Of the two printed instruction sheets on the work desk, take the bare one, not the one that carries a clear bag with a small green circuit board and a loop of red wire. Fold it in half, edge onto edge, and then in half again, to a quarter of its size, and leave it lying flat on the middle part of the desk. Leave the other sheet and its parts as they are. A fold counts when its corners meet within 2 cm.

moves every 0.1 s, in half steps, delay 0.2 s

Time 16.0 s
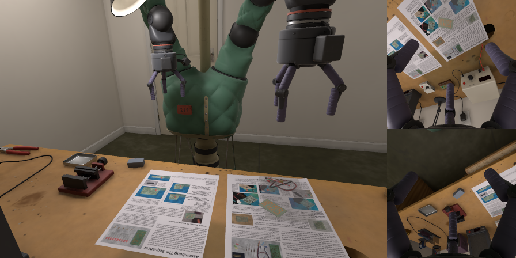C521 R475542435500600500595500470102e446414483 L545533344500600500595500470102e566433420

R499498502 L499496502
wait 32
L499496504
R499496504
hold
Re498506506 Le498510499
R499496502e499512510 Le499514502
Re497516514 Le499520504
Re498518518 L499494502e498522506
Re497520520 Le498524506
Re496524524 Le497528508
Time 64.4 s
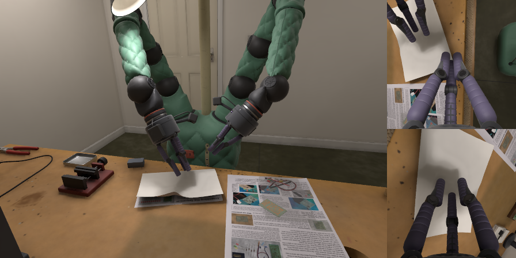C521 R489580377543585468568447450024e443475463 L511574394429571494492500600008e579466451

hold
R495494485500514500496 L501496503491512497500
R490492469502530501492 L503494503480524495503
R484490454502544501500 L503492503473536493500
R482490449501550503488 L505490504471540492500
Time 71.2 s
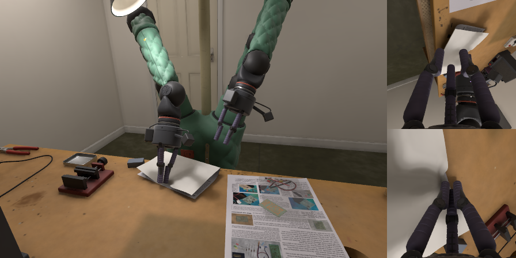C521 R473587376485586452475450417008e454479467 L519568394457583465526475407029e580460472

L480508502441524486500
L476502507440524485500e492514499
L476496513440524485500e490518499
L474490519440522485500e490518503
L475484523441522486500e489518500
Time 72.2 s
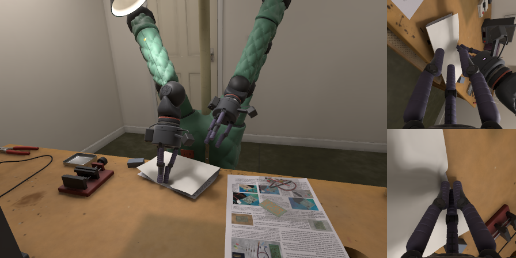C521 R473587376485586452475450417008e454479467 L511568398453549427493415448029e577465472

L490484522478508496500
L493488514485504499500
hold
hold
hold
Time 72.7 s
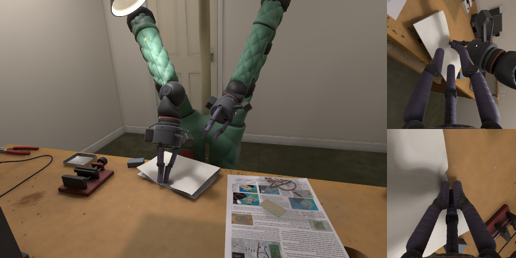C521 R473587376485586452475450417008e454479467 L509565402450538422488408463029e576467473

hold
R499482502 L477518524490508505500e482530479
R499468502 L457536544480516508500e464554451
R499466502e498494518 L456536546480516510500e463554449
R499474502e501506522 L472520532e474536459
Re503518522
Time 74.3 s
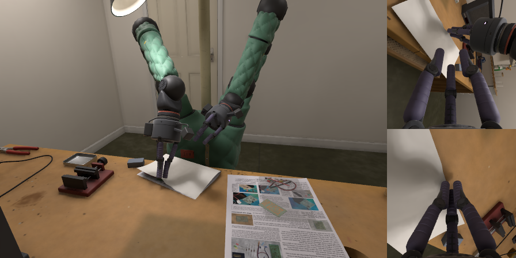C521 R473583376485586452475450417008e455487477 L502570408443526422490404474029e571474465

R499494504500498500500e507536524 L493504508497502501504
R497480509498494499500e498516529 L471522528488510504500
R491468518496486499500 L448542545480516510500
R482464532494474498500 L433558551474520512500
R475468546492462499500 L429562545474520514500
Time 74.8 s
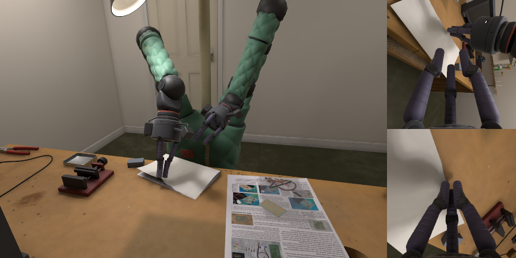C521 R473582376485586452475450417008e457494482 L501571409442525423491403476029e570476463

R471472553490454499500 L429564539474518512500
R469472557490450499500 L433562534476518513500
R469474559490448499500 L443554529480514510500
R469474559490450499500 L458542523485512507500e460582456
R472476556492452499500 L473526516
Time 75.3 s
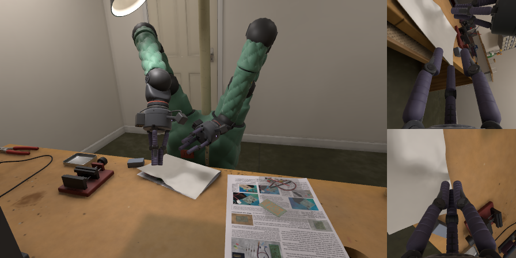C521 R469576384498584445495445416008e450489494 L488583417431507428496400493033e557497447

R473476552492456499500
R475478548492458499500
R475478546492462499500e472468531
R475478546492462499500e482486538
R475478548492458499500e490502545
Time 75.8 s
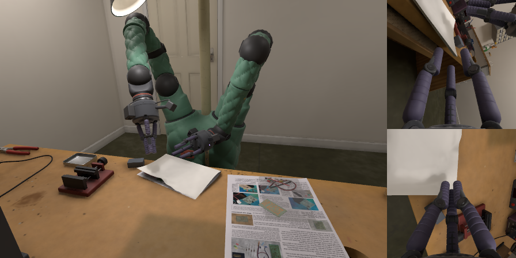C521 R463572394517580443521440422008e441478503 L482589420427500431499400500033e551508442

R476476551492454499500
R482480540492464497500
R491486526494476498500
R496490511
R501496504
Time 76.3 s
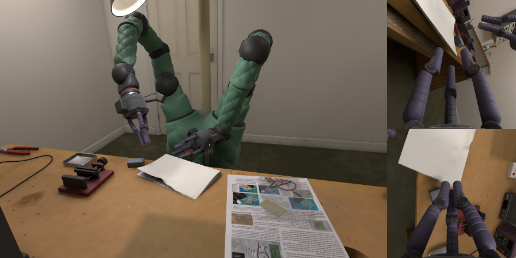C521 R458569404533577445539436434008e439477512 L482589420427500431499400500033e551508442

hold
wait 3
L502498501
L503498499
hold
hold
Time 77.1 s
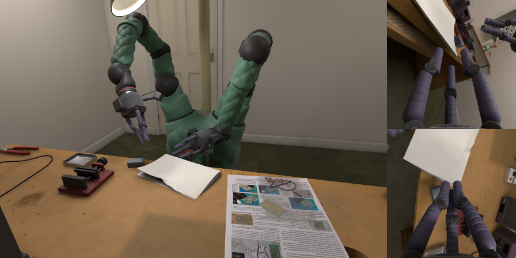C521 R458568405536576446542435437008e439477513 L482589420427500431499400500033e551507442

hold
L486498491499496502497
L474500482499492502500
L464502475500490500500
L463502472
L469500474500496500489
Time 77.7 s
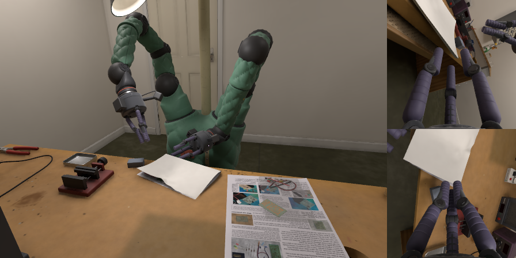C521 R458568405536576446542435437008e439477513 L481589418428500430500400500033e549508442

L476496479500498500471
L486494486
hold
hold
hold
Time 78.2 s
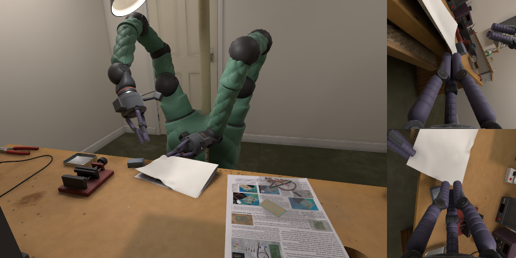C521 R458568405536576446542435437008e439477513 L475590413431500428500400500004e543508442

hold
hold
L502492501506500506500
L502488501512500515500
L502480501524500528500
L502476501535498540500
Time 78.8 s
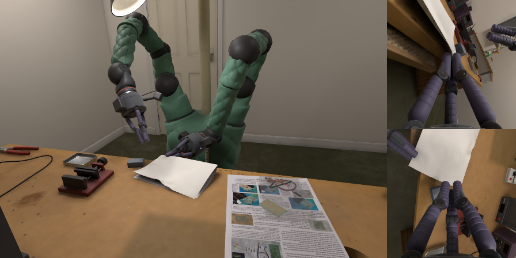C521 R458568405536576446542435437008e439477513 L475589413431500428501400499004e543507443

L502470501544498549500
L503466499548498555500
L505464498548498557500
L508462496548496557500
L510464495548496557500
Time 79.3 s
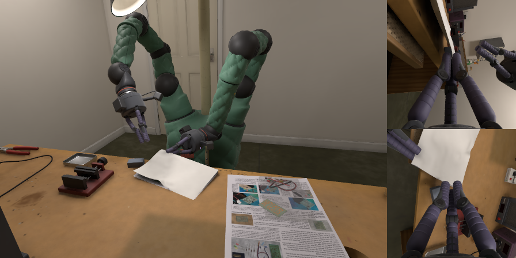C521 R458568405536576446542435437008e439477513 L475585413432499427529408474004e543504444

L511462493548494557500
L513464492548494557500
L516464491548494557500
L519466490548494557500
L522468486548492557500
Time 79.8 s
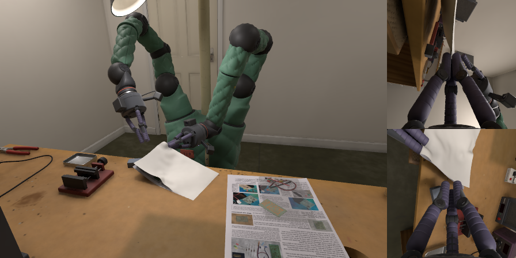C521 R458568405536576446542435437008e439477513 L477578411435497424560438450004e544498446

L524470485548492557500
R502496501 L525472483548490557500
R508496501500496500500 L527474484548490557500
R518494498500490500500 L528476482546490556500
R537494496498476499500 L531480479545490558500
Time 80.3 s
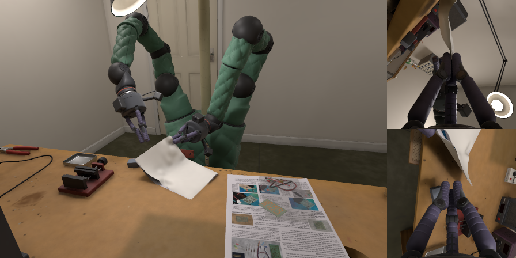C521 R458568405536576446542435437008e439477513 L481573408440498420579483441004e547492449

R556492492496464499500 L534486476545490558500
R571490491497454497500 L536490475545490560500
R574490490497452497500 L539492473543490560500
R562490492497460497500 L541494474543490560500
R544492496497470497500 L542498472543490560500
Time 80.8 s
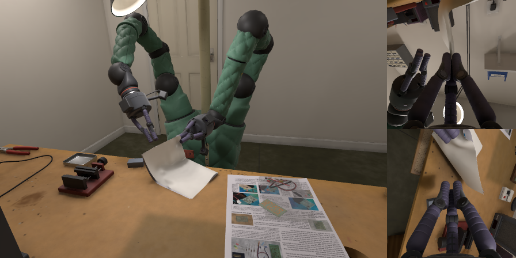C521 R466567403546575453553434446008e439478509 L487570404445501416580532449003e551488451

R526494499 L544504471543490560500
L547508470543490560500
L547514468543490560500
R504496501 L548516466543488560500
R511498498 L548522466541488557500
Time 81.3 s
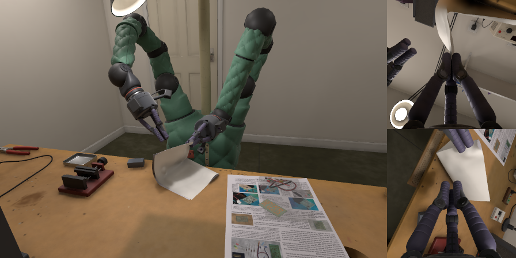C521 R473566402554574461560433457008e439479503 L495571398450504414561573469003e557487451

R524500493 L548528466540490554500
R541504485 L549534469537492551500
R556506479 L547538468535492546500
R563506478 L544542471530492540500
R560506479 L539544473524494534500
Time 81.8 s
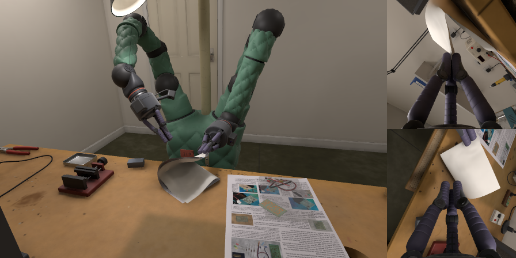C521 R476567401555574461560433457008e440479502 L504575392453509412533594493003e563488448

R543504486 L528534482517496523500
hold
L507506498
hold
L501498503
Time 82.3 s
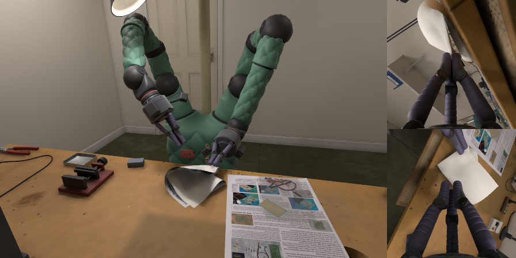C521 R486568397554574461560433456008e442480497 L510583387454513412512599509003e568493443

hold
R496498499500496500500
R474500478497484497500
R448504454496472492503
R427508432494462487500
R417508422495456485504
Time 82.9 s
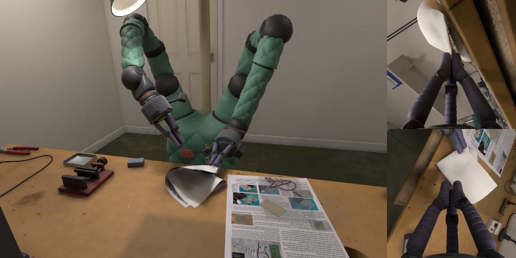C521 R485568396556573462561432459008e442480496 L511583387454513412511599509003e568493443

R427510419493454485500
R440512417493454485500
R463514417495454485500e480598370
R481516417496456486500
R494516421496460488500
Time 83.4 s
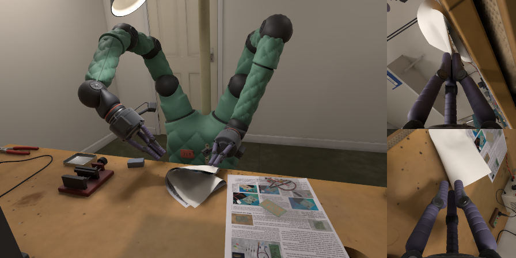C521 R471571380572566479563425481012e435491475 L511583387454514412512599509003e568493443

R501516424496462488500
R513518433498468489500
R533520448498478493500
R552522465499488496500
R567520477
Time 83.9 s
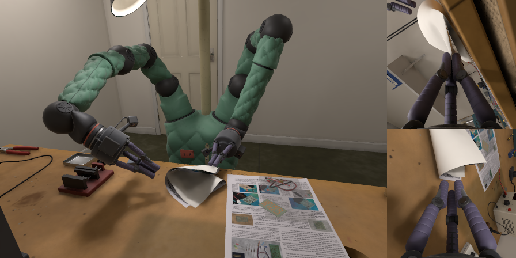C521 R470574365580560499560420498012e434510451 L511583387454514412512599509003e568493443

R571520485
R569520490
R561522496
R554522502
R542524502
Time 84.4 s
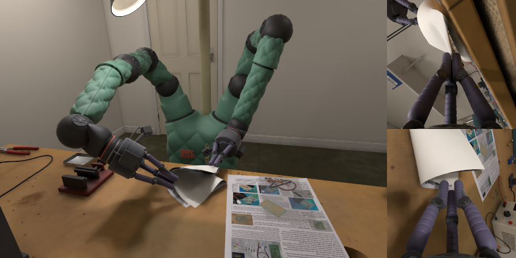C521 R483579361581559502559419501012e440517443 L511583387454513412511599509003e568493443

R527528503
R514530503
R505528504
R501522503
hold
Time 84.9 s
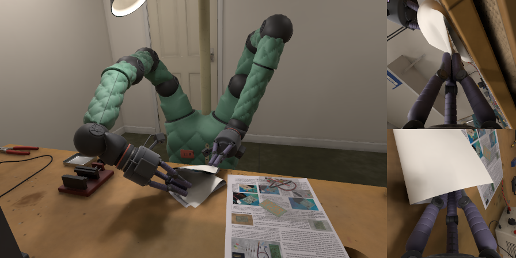C521 R489585361581559501559419501012e444519443 L511583387454513412511599509003e568493443

R501504504498494499500 L498496499
R500502511500482500500 L497498497503500497500
R502502518500470500500 L494498492506500496500
R504502525500460500500 L491496488509500493500
R505502529500458500500 L491494488510500495500
